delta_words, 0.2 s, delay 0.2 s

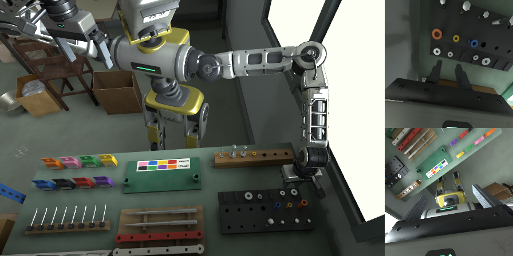R -298 337 485, 0 100 0, -94 0 33, 110. L 312 774 296, 0 100 0, -100 0 -4, 33. Base. Camera 881, -5 81 59, 100 6 0

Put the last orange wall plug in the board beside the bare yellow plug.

R right 0 L right 36 down 5 near 45 tipaway 0 B500500500
